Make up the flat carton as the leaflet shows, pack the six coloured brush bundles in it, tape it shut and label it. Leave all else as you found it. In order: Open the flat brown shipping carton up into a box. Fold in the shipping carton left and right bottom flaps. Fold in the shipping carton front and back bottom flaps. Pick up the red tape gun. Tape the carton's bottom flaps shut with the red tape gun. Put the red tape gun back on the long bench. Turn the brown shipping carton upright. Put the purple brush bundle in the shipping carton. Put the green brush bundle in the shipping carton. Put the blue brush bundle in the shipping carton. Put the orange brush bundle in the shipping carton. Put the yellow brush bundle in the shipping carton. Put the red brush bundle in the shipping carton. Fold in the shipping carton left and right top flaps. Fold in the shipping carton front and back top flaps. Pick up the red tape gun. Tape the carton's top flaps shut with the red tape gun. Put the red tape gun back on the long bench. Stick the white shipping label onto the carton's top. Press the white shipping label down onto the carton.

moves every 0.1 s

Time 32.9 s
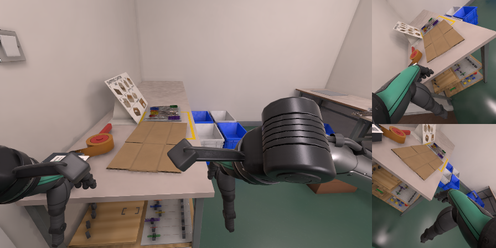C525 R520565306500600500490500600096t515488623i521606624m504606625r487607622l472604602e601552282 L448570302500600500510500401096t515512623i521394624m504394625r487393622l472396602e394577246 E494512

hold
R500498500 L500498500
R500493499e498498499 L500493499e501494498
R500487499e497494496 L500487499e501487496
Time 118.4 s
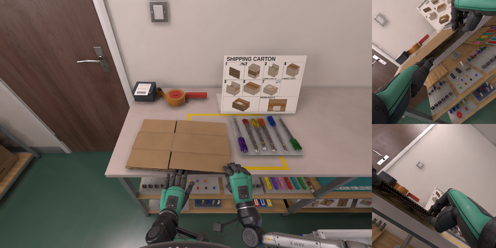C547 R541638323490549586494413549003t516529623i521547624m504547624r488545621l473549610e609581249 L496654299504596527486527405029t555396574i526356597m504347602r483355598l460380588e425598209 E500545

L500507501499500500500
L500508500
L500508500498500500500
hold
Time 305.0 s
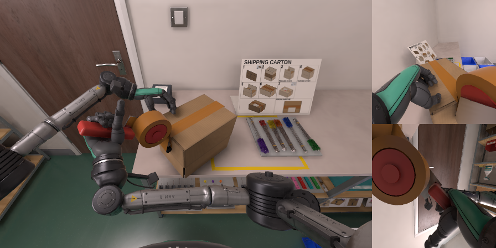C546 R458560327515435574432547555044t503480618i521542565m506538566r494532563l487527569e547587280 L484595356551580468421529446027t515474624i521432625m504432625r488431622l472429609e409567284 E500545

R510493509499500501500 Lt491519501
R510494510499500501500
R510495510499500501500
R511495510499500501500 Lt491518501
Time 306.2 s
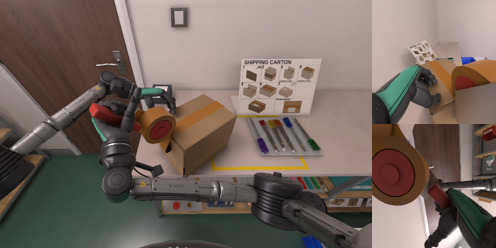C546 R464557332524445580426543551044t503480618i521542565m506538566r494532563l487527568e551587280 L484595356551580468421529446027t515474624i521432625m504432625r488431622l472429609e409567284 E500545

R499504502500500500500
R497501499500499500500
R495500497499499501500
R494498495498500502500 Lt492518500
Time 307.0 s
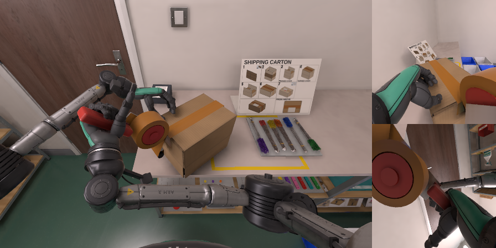C546 R461557328527451583423541549044t503480618i521542565m506538566r494533562l487527568e546587279 L484595356550580468421528446029t516477624i521432625m504432625r488431622l472429609e409567284 E500545

hold
Lt490513500
Lt490513500
Lt490513500
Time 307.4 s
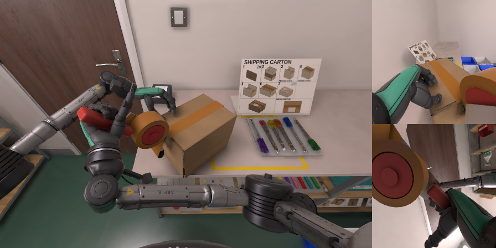C546 R461557328526450583423541549044t503480618i521542565m506538566r494533562l487527568e545587279 L484595356550580468421528446028t516475624i521432625m504432625r488431622l472429609e408567284 E500545

R500497501499500500500 Lt489513500
R501482502e498488513 Lt489513500
R501466504498499500500e497475525
R503461506497499502500e497469529 Lt490513501
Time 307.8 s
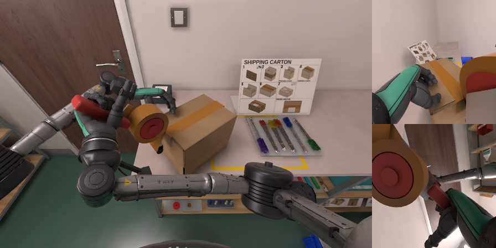C546 R461548329526452584422541548044t503480618i521542565m506538566r494533562l487527568e545583284 L484595356550580468421528446027t515474624i521432625m504432625r488431622l472429609e408567284 E500545

R506465508495500504500e499469526
R513469512493500507500e505470524
R519470517492500509500e512470523
R527473522492500509500e520476518
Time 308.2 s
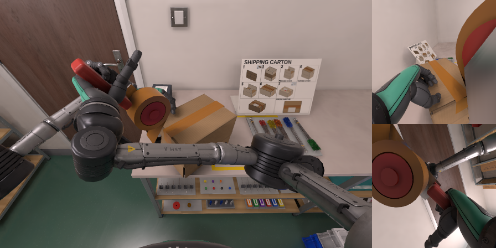C546 R467536334531463588418536544044t503480618i520542565m506538566r494533562l487527568e547570294 L484595356550580468421528446026t515473624i521432625m504432625r488431622l472429609e409567284 E500545

R531475525492501509500
R532481526492501510500
R531486525493500509500
R530488525494500507500e524498501
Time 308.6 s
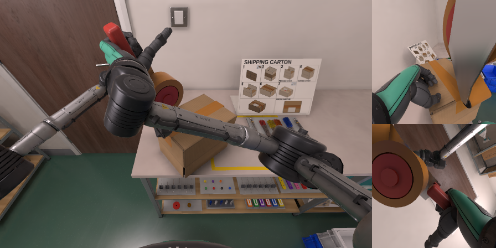C546 R481529345535477591413529541044t503480618i520542565m506538566r494533562l487527568e556568296 L484595356550580468421528446026t515473624i521432625m504432625r488431622l472429609e408567284 E500545

R530488525495500506500
R530489524495500506500
R531491524495500506500
R532492524495501505500
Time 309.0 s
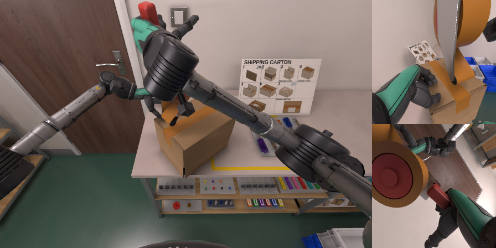C546 R494525355537486592411524539044t503480618i520542565m506538566r494533562l487527568e566567296 L484595356550580468421528446026t515473624i521432625m504432625r488431622l472429609e408567284 E500545

R532493525496501505500 Lt491515501
R532493525496500505500
R533494526495500506500
R533495526495500506500
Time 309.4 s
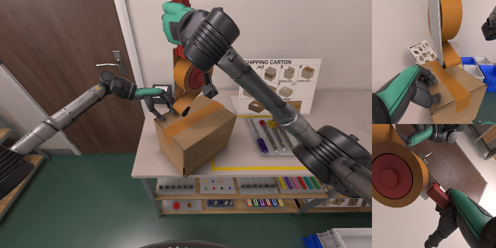C546 R507523365538495592409519538044t503480618i520542565m506538566r494533562l487527568e574567294 L484595356550580468421528446026t515474624i521432625m504432625r488431622l472429609e408567284 E500545

R531497525495500505500
R519499516497500503500
R507500507
hold
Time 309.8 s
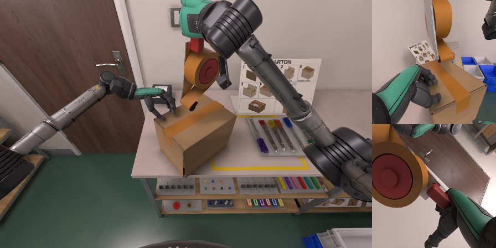C546 R514523370538499593409517537044t503480618i520542565m506538566r494533562l487527568e579566293 L484595356550580468421528446027t515474624i521432625m504432625r488431622l472429609e408567284 E500545

hold
R499499501499500500500
Lt492515500
R505499504502500498500
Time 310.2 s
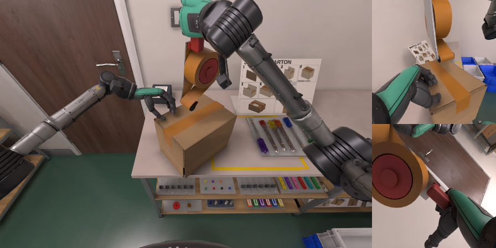C546 R514523370538499593409517537044t503480618i520542565m506538566r494533562l487527568e580566293 L484595356550580468421528446027t515474624i521432625m504432625r488431622l472429609e408567284 E500545

R515500510507501495500
R523500515511502493500
R524500515512502492500i500500497
R522500511512501490500i501500496l507502493
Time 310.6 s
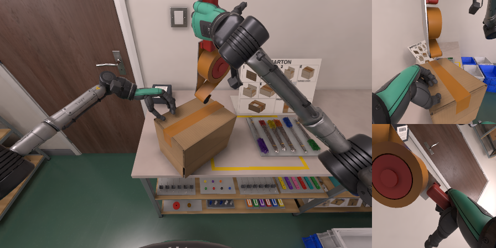C546 R523522376539480590412520542044t503480618i520542565m506538566r494533562l487527568e587567289 L484595356550580468421528446027t515474623i521432625m504432625r488431622l472429609e408567284 E500545

R520499508512501489500i501500495l507503492
R518499507511501489500i501501493
R516500506510500489500
R515501504510499488500i499502494 Lt491514501
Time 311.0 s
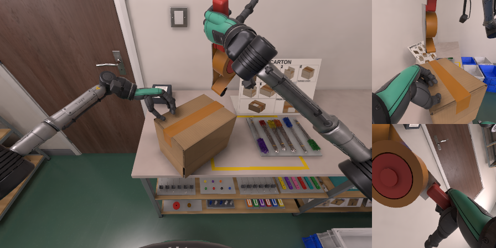C546 R531522378534460585415526547044t503480618i521541564m506538566r494533562l487527567e595567284 L484595356550580468421528446027t515474623i521432625m504432625r488431622l472429609e408567284 E500545

R514502503510499487500
R513501502509499487500
R511503501508499487500 Lt491513501
R509503500508499486500
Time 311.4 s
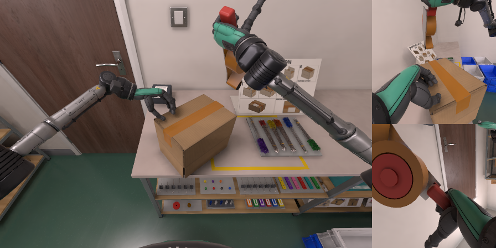C546 R535522378524444579420535549044t503480618i520541564m506538566r494533562l487527567e602567278 L484595356550580468421528446027t515474623i521432625m504432625r488431622l472429609e408567284 E500545

R508505500508498486500
R507506499508498486500
R506507498507498485500
R505508497507497485500 Lt491513502
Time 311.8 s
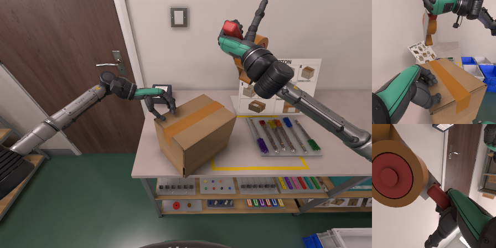C546 R538524377509432573427545551044t503480618i520541564m506538566r494533562l487527567e607566273 L484595356550580468421528446027t515474624i521432625m504432625r488431622l472429609e408567284 E500545

R504508496506497485500
R503510496506497485500
R502511496505496485500
R502513496505496484500 Lt491514500
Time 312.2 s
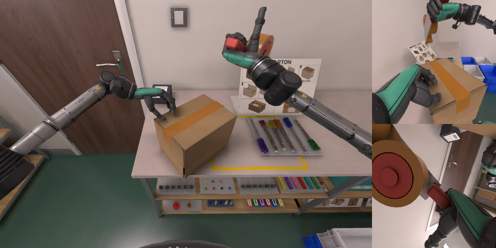C546 R539529374491427567434555551044t503480618i520541564m506538566r494533562l487527567e612564268 L484595356550580468421528446026t515473625i521432625m504432625r488431622l472429609e408567284 E500545

R502513494505496484500
R502513493504496484500 Lt491515500
R501514493503495485500
R501516493503495485500
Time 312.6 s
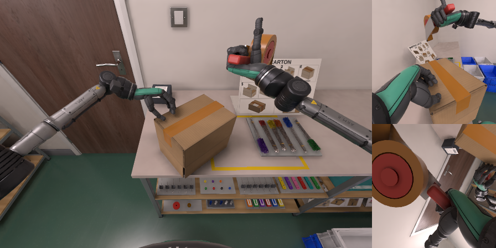C546 R538535371472427562443565551044t503480618i520541564m506538566r494533562l487527567e616562263 L484595356550580468421528446027t515474624i521432625m504432625r488431622l472429609e408567284 E500545

R501519493503495484500 Lt492515501
R502520492503495484500
R502520492503495484500
R502521491502494484500
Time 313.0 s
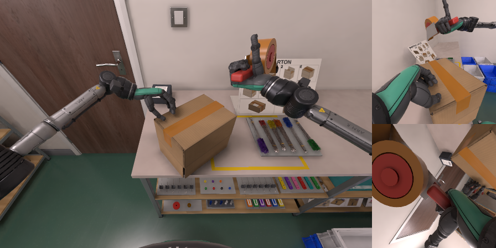C546 R539544367453433557455574550044t503480618i520541564m506538566r494533562l487527567e619562258 L484595356550580468421528446027t515474624i521432625m504432625r488431622l472429609e408567284 E500545

R502521491501494484500
R503522490501494484500 Lt492515500
R503522489501494484500i501502499
R504523489500494484500i501503499
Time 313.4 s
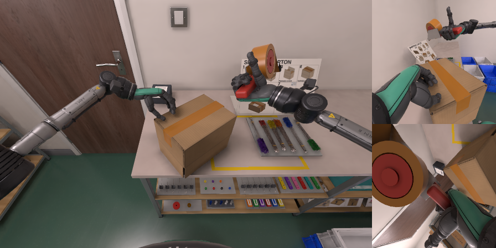C546 R539554362435445552467582547044t503480618i521541565m506538566r494533562l487527567e621559253 L484595356550580468421528446027t515474624i521432625m504432625r488431622l472429609e408567284 E500545

R505523488500494484500i501504499
R507524488500493484500l506503492 Lt493515501
R508525487499493484500i500503496
R509525487499493485500i500502494
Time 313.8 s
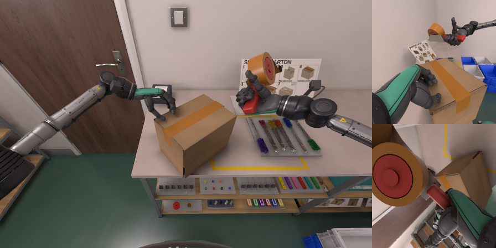C546 R542565356420461546481588542045t503481618i521543565m506538566r494533562l487527566e624555250 L484595356550580468421528446027t516474624i521432625m504432625r488431622l472429609e408567284 E500545

R509526486499493485500 Lt493514501
R510525486498493485500
R510525486498493484500t498502500i500499497
R511524485498493484500t497503501
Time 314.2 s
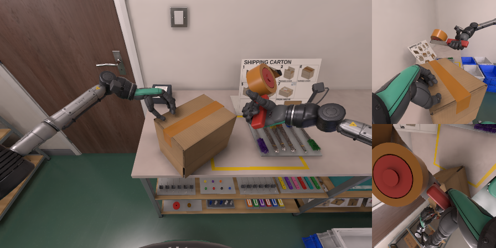C546 R546577350410479538495592538043t502481618i521542565m506538566r494533561l487528566e626550247 L484595356550580468421528446027t516474624i521432625m504432625r488431622l472429609e408567284 E500545

R512524484497493485500i500500496l506503492
R514524484497493485500t499502501i500501495
R516525483497493485500t501501500i500502494
R517525482496493485500t502500500l507503493 Lt492514502
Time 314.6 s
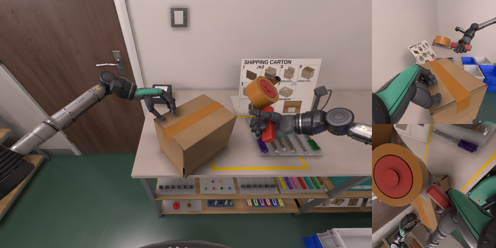C546 R552588342404499529509594533042t500483619i521542565m506538566r494533561l486528564e628545244 L484595356550580468421528446027t516474624i521432625m504432625r488431622l472429609e408567284 E500545

R518523482496493486500
R519521482496493486500 Lt492514502
R519521481495492486500i500501499
R520520480495493486500t498501500i500501498
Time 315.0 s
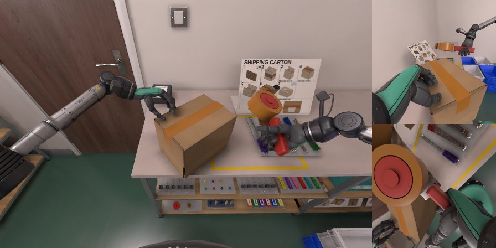C546 R560598334404519518524593527042t502483619i520542565m506538566r494533561l487528564e629540242 L484595356550580468421528446026t516473625i521432625m504432625r488431622l472429609e408567284 E500545

R520519479495493486500t497503500i500502497
R523517478495493486500t496503500i501502495 Lt492515500
R527515477494493486500t498503501i501501494
R529513477494493487500t500502501i501501493
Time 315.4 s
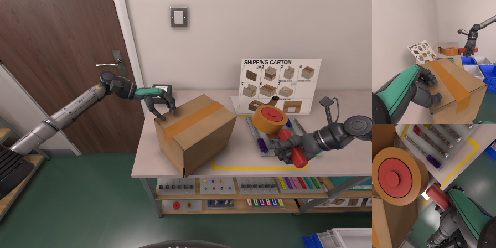C546 R571606323408538506539590522039t498486619i521542565m506538566r494533561l487528564e630535239 L484595356550580468421528446026t516474624i521432625m504432625r488431622l472429609e408567284 E500545

R527513477493493487500
R519516481494494489500
R508521486497496492500
R498527490499497495500
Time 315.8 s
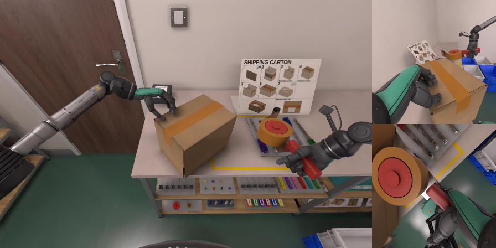C546 R578615316413550496548586518038t499487620i521542565m506538566r494533561l487528564e630533238 L484595356550580468421528446027t516474624i521432625m504432625r488431622l472429609e408567284 E500545

R489533492
R480539493
R471543495
R474534497 Lt492515500
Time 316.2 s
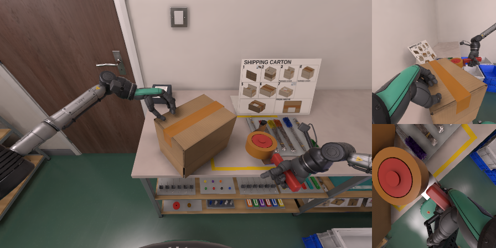C546 R569632312414550495548586518038t499487620i521542565m506538566r494533561l487528564e629543241 L484595356550580468421528446027t516474624i521432625m504432625r488431622l472429609e408567284 E500545

R485517499
hold
Lt492515501
hold
hold
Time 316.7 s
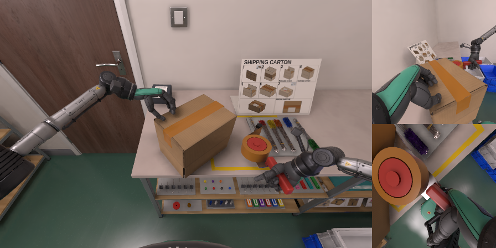C546 R567634312414550495549585518038t499487620i521542565m506538566r494533561l487528564e628547242 L484595356550580468421528446027t516475624i521432625m504432625r488431622l472429609e408567284 E500545

R495507500505501500500 Lt492514501
R489515500507502502500
R487519499507503503500
R489518500508503502500 Lt492513501
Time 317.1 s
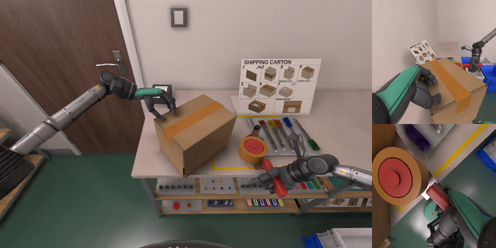C546 R563639312412548500547586522038t499487620i521542565m506538566r494533561l487528564e627550242 L484595356550580468421528446027t516475624i521432625m504432625r488431622l472429609e408567284 E500545

R491517499508503502500
R493516500507503502500
R495515500505502501500
R497514500 Lt492513502
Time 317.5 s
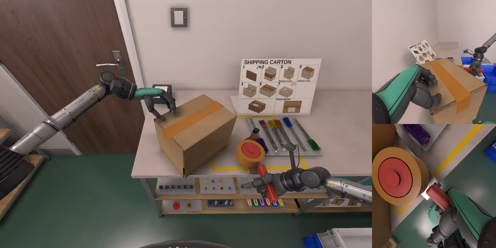C546 R560646312411545507545585527038t499487620i521542565m506538566r494533561l487528564e626555241 L484595356550580468421528446027t516474624i521432625m504432625r488431622l472429609e408567284 E500545

R498513500
R499512500 Lt492513502
R500509500 Lt492513501
R501507501
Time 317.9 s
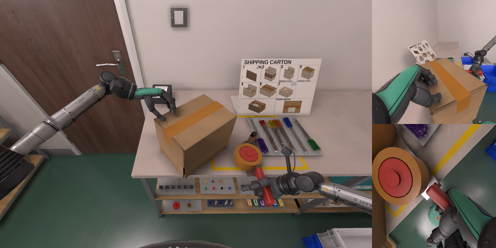C546 R560651312411545507545585527038t499487620i521542565m506538566r494533561l487528564e625558242 L484595356550580468421528446026t516473625i521432625m504432625r488431622l472429609e408567284 E500545

R500504502
R500503501 Lt492514500
R500502501502500499500
R500502500
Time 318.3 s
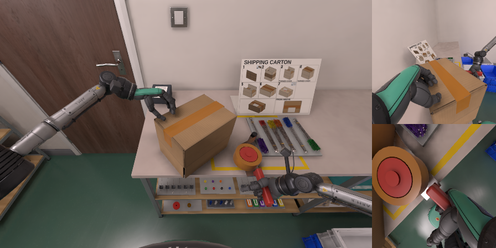C546 R560653312411545507545585528038t499487620i521542565m506538565r494533561l487528564e624559242 L484595356550580468421528446026t516473624i521432625m504432625r488431622l472429609e408567284 E500545

Lt492515501
hold
Ri499501499
Ri499502498
R500501501499500501500i499501498r499501498l503501497
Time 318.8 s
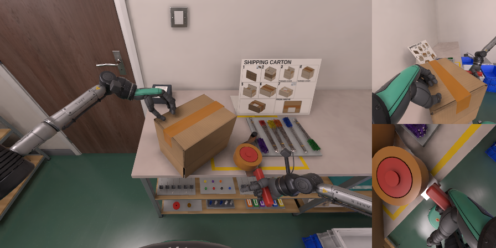C546 R560653312411545507546584528038t499487620i520542565m506538565r494533561l487528564e624559242 L484595356550580468421528446027t516474624i521432625m504432625r488431622l472429609e408567284 E500545

Ri500500498r499500499l502501499 L499507499
Rt500499500i501500499m500501500r500501500l500501500 L499506499
R500501501m500501501r500501500l500501501 L500505499
R501501501t500498500r500502500l499501501 L500504499
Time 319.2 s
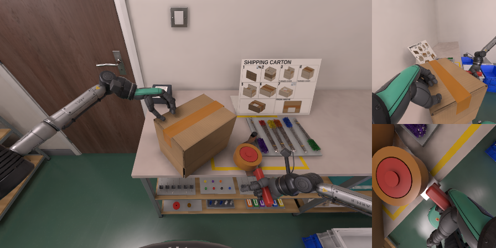C546 R560653312411545507545585528040t499485619i521541566m506538566r494533563l485528564e624559242 L484595356550580468421528446028t515476625i521432625m504432625r488431622l472429609e408567284 E500545

Rt500498500i500501500m500502501r499502500 L499503499
R501500501t506498501i500499518m500505523r497505523l494505519 L499502500t493511500
Rt512502503i500525552m499533550r493531550l490524538 L499501500t493509500
R501501501t515505504i501554556m499557552r492560553l492534541 L499501500t494507500
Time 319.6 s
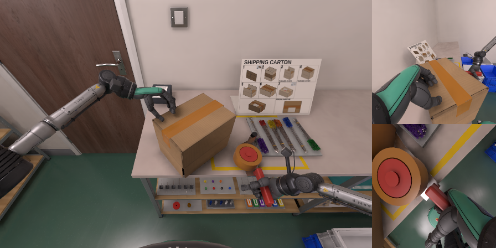C546 R561653312411545507546585528044t505482619i521540589m505543591r491537587l480533584e625559242 L484594355550580467420528446033t513480625i521432625m504432625r488431622l472429609e408567284 E500545

Rt515507504i500562537m499555534r495560535l492555525 L499500500t495505500
Rt512507503i500542508m500532511r500542511l494544507 L499499500t496503500
Rt509506503i499513499m500515502r502520501l497535496 L500498500t498501500
R500501500t505505502i500505499m500509500r502510499l501518494 L500497501t500499500
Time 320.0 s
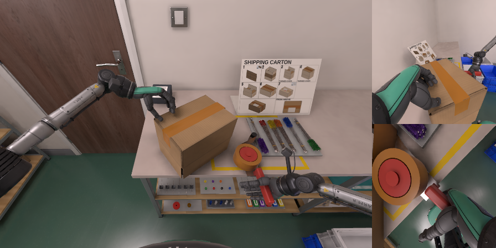C546 R561653312411546507546584528096t521488623i521601626m504598626r487600623l471591609e625559242 L484593355550580467420528446036t509483625i521432625m504432625r488431622l472429609e408566283 E500545

Rt501504501m500508499r501506499l501513494 L501496501t503495500
Rt499503501i500505498l501508496 L501496501t505493500
R500501501t497502501r500502500 Lt505494500
Rt496501500 Lt503496499
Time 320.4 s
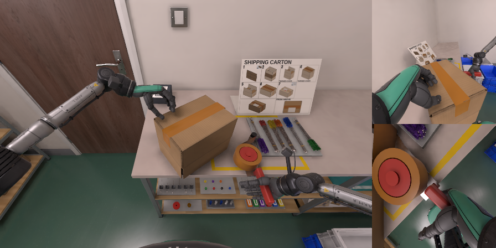C546 R561653312411546507546585528096t521490624i521605624m504606625r488606622l472604603e625559241 L484592355550580467420528446030t514477625i521432625m504432625r488431622l472429609e408566284 E500545

Rt496501500i500501500
Rt496500500
Rt496499499
hold
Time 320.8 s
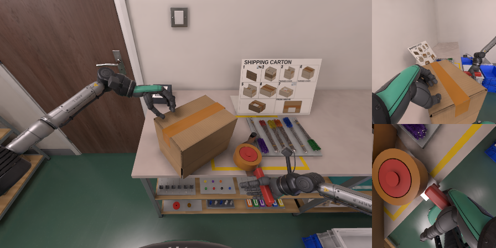C546 R561653312411545507546585528096t516489623i521606624m504606625r488607622l472604602e625559241 L484592355550580467420528446028t515475624i521432625m504432625r488431622l472429609e408566283 E500545

R501501500 L499499499t500504500i500496500m500496500r500497500l500497500
R507498499t499499500 L495496497501499498500r500496500
R514494499 L490494494502498496500i500496500
R517491500 L487494492502497496500
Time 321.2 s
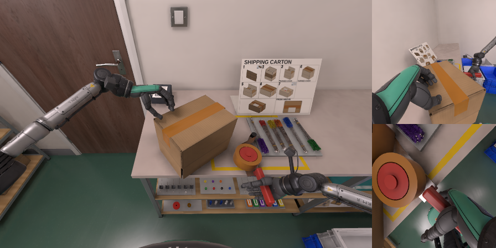C546 R564652312411545507545585527096t514488623i521606624m504606625r488607622l472604602e625557241 L482591354553579469422531446035t515478624i521428625m504428625r488427622l472426609e405566281 E500545

R517490500t501500500 L487495489502497496500
R519489499 L486498488502497495500
R520488499 L486500487503497493500e486510477
R522486499 L485501485504496492500
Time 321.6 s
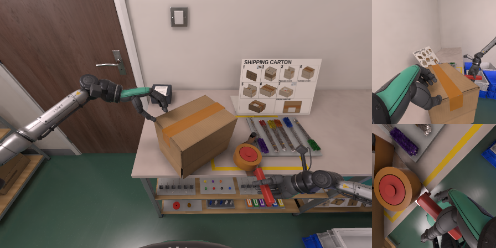C546 R572647312411545507545585527096t515488623i521606624m504606625r488607622l472604602e627551240 L477589349560576475427538444036t515479624i521428625m504428625r488427622l472426609e398568273 E500545

R523484499 L484502482504496491500
R523480499500499501500 L484503481504495491500
R521477500500498503500 L485505481505495490500
R520471502499496505500 L486507481505494489500
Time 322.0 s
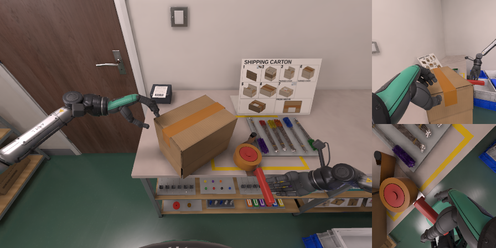C546 R581639312410543506543586528096t515488623i521606624m504606625r488607622l472604602e629542238 L471590342570569485437551442036t515479624i521428625m504428625r488427622l472426609e392572260 E500545

R518466505499494507500 L488508482506494487500
R517462507500493508500 L489509482506494487500
R516461509500493508500 L490510481506494487500
R514463509499493508500 L492511482506494487500
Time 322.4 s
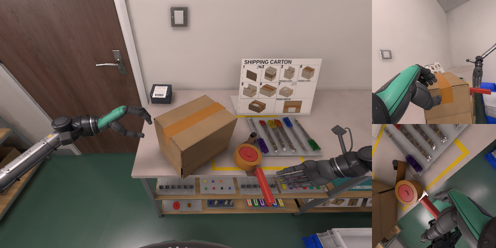C546 R588624314406534498532590530096t515488623i521606624m504606625r488607622l472604602e630535238 L466593335583556498453566442036t515479624i521428625m504428625r488427622l472426609e390576245 E500545

R511468510499493509500 L494512484506494487500
R507477512499493509500 L497513485506494487500
R502485514499493509500 L499515485506493488500
R497490518500492510500 L500517486506493488500
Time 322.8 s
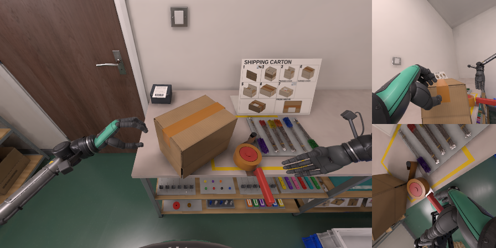C546 R591613318403522488518593531096t515488623i521606624m504606625r488607622l472604602e630540240 L465598329591540511472579445036t515479624i521428625m504428625r488427622l472426609e396585234 E500545

R493493522500492510500 L500519487506493487500
R488495527499492510500 L499521488506494487500
R484497530499492510500 L499523488506494487500
R479498534499492510500 L500525487506494488500
